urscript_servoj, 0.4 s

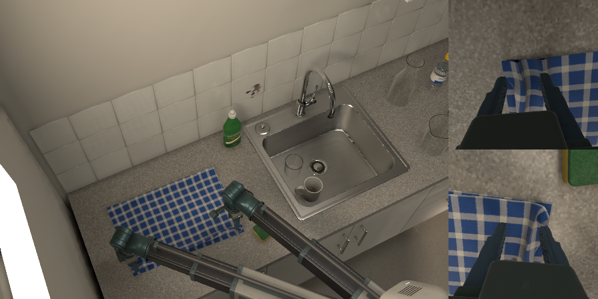R joints -67 175 183 0 -90 114, 348 528 956, 0 -1 -100, -73 -68 0, 40. L joints 88 113 133 0 -90 47, 74 818 955, 0 0 -100, 71 70 0, 40. Torso joints 705. Camera -387 295 2710, 50 18 -85, 33 -95 -1
servoj([-1.1681, 0.175, 0.183, -0.0059, -1.5723, 1.9860]) # right
rq_move(126) # right
servoj([1.5323, 0.113, 0.133, -0.0024, -1.5707, 0.8140]) # left
rq_move(126) # left
set_torso([0.705])

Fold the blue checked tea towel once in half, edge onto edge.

set_torso([0.753])
